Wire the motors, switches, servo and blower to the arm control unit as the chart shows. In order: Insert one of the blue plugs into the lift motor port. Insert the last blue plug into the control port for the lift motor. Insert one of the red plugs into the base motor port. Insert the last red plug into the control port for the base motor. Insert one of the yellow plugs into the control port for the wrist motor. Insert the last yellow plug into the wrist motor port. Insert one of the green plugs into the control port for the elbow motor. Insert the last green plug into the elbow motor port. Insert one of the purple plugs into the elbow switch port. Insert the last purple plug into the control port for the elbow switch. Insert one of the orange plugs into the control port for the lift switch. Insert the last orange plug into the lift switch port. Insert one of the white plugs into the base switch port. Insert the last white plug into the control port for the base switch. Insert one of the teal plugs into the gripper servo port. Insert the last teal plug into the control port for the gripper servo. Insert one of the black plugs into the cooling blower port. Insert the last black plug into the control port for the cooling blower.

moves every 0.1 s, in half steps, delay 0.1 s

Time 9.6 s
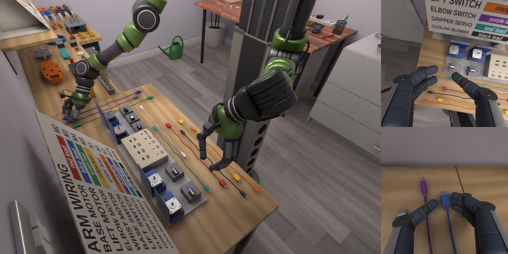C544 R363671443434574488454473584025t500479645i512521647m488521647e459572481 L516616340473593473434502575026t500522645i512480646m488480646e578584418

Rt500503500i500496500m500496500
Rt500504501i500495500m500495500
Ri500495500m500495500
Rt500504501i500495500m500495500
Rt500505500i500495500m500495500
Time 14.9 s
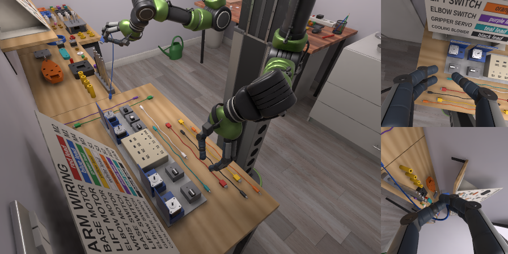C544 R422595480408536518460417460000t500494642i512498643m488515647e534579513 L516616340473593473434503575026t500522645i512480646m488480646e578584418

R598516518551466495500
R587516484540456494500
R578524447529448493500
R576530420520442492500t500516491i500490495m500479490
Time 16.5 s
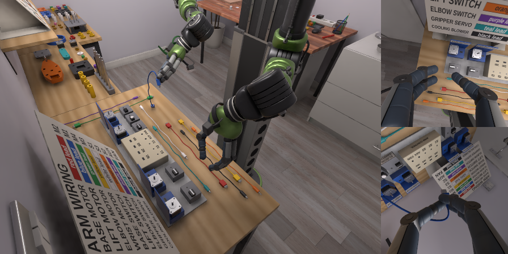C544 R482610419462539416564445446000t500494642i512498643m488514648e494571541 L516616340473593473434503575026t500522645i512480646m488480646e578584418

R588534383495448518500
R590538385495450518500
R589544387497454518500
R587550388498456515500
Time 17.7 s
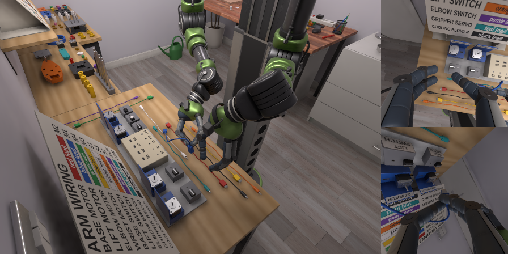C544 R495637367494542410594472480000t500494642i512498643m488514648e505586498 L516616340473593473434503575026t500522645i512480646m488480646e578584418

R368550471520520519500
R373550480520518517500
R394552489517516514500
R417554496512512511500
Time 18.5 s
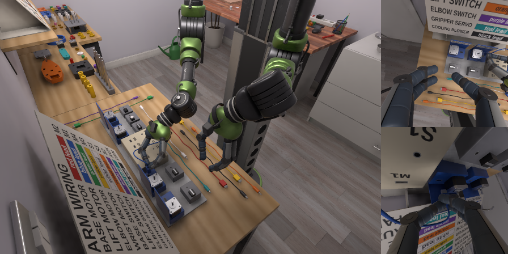C544 R469655364478553418593486466000t500494642i512498643m488514648e505585481 L516616340473593473434502575026t500522645i512480646m488480646e578584418

R501514502t500512495i500494497m500483493
hold
Rt500512494m500483492
Ri500493496
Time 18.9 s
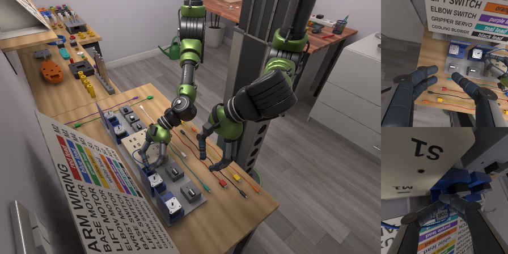C544 R469657364477553418593486465000t500494643i512499643m488514648e505585479 L516616340473593473434502575026t500522645i512480646m488480646e578584418

Rm500482492
Rt500513494
hold
R501498504
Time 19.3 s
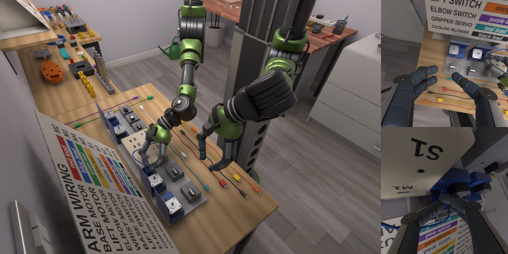C544 R469657364477553418593486465000t500494643i512499643m488514648e505585479 L516616340473593473434502575026t500522645i512480646m488480646e578584418

hold
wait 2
R499500502
R497504503
R495510504
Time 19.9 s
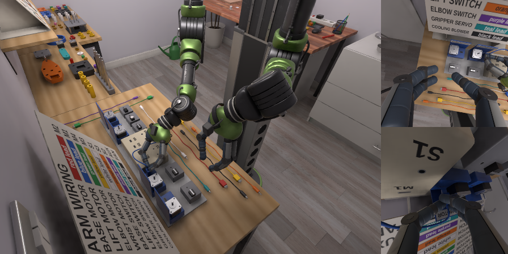C544 R469657364477553418593486465000t500494643i512499643m488515648e505585480 L516616340473593473434502575026t500522645i512480646m488480646e578584418

R495508504
R497506503
R501504502
R501506502
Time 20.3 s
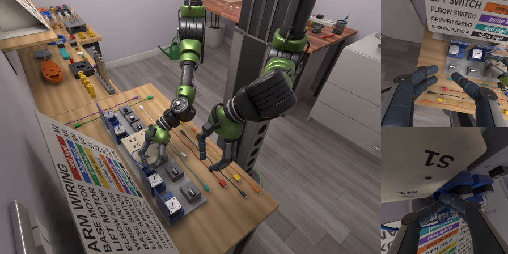C544 R468658364477553418593486465000t500494643i512499643m488515648e504585479 L516616340473593473434502575026t500522645i512480646m488480646e578584418

R501506502
R501508502t500515492i500490495m500480491
R501510502t500517490i500488494m500478490
Rt500519488i500486492m500476488
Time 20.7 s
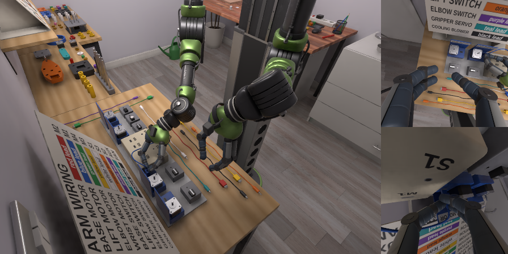C544 R468659364477552418593486465000t500495642i512499643m488515648e504585478 L516616340473592473434503575026t500522645i512480646m488480646e578584418

R501510502i500487493
Rt500519489
hold
hold
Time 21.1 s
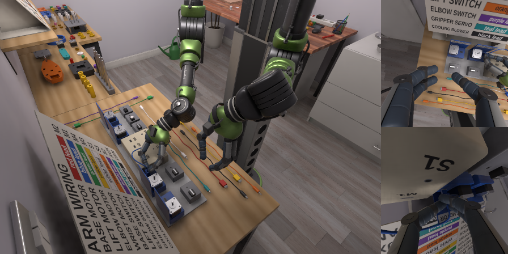C544 R468659364477552418593486465000t500495642i512498643m488515648e504585478 L516616340473592473434503575026t500522645i512480646m488480646e578584418

R503502503
R506496505
hold
hold
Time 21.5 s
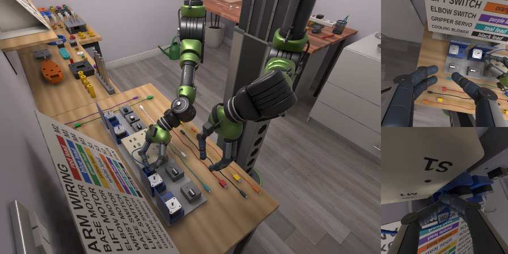C544 R468658364477553418593486465000t500495642i512498643m488515648e504585479 L516616340473593473434502575026t500522645i512480646m488480646e578584418

R501500502t500514493i500491496m500480491
R501504504t500508496i500495498m500485493
R501506504t500507497i500497498m500486494
R501508502t500510495i500495497m500484493
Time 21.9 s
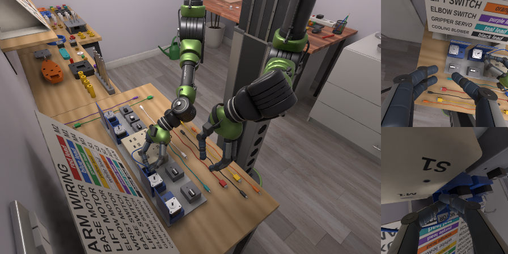C544 R469659364477553418593486465000t500494642i512498643m488515648e504585479 L516616340473593473434502575026t500522645i512480646m488480646e578584418

R501508502t500512494i500493496m500482492
Rt500515492i500490495m500480491
Rt500517490i500489494m500478489
R499506502t500519489i500487493m500476489
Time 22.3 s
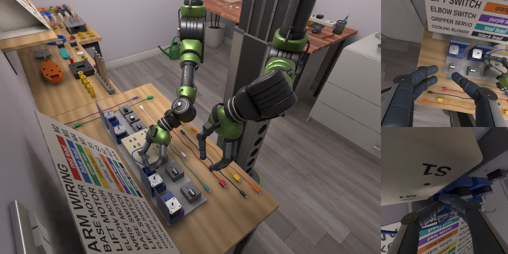C544 R469659364477552418593486465000t500495642i512498643m488515648e504585479 L516616340473593473434503575026t500522645i512480646m488480646e578584418

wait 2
Rm500475488
hold
R499508504
R497510505
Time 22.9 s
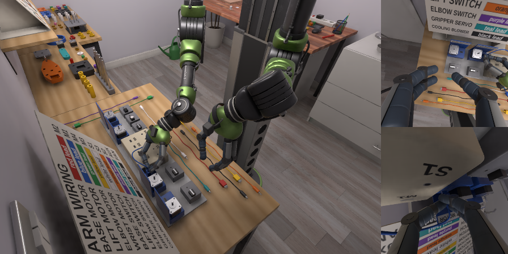C544 R468659364477552418593486465000t500495642i512498643m488515648e504585479 L516616340473593473434502575026t500522645i512480646m488480646e578584418

R497512505
R497514505
R497516505
R497518505
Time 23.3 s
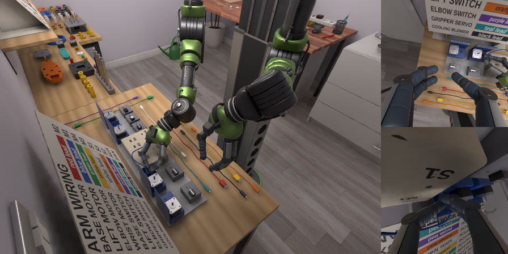C544 R468660364477552418593486465000t500495642i512498643m488515648e504585478 L516616340473592473434502575026t500522645i512480646m488480646e578584418

R497518505m500475488
R497516503502500499500
hold
hold
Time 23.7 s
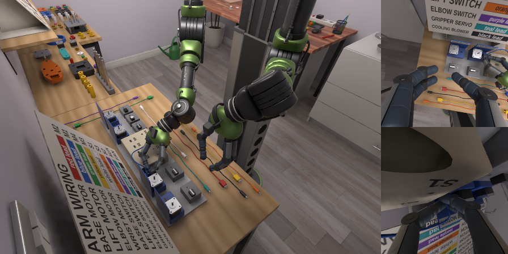C544 R468661364478551417593486466000t500496642i512498643m488515648e504585478 L516616340473592473434503575026t500522645i512480646m488480646e578584418

hold
R499506504502500499500
R499500502500500500500
Rt500511494i500495497m500482492
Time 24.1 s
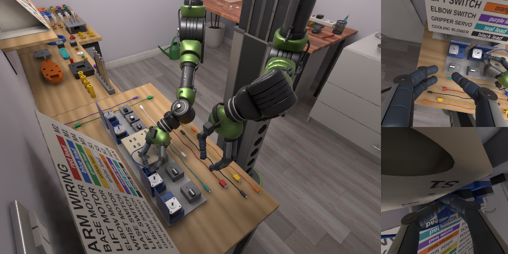C544 R468661365478551417593485466000t500495642i512498643m488515648e504585478 L516616340473593473434502575026t500522645i512480646m488480646e578584418

R501498502t500497500i500509501m500493496
Rt500487503i500517503m500501498
R501500502t500486504i500518504m500503499
Ri500517504
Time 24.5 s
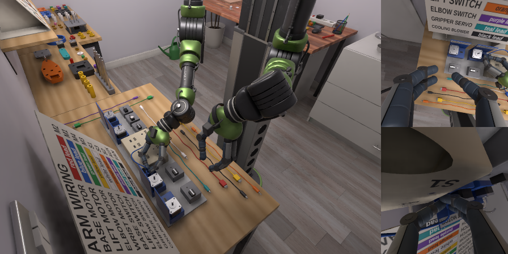C544 R468661365478551417593485466009t500486644i512508644m488517647e504585478 L516616340473593473434502575026t500522645i512480646m488480646e578584418

Ri500510503
Ri500504501
Rt500496501
R500494506
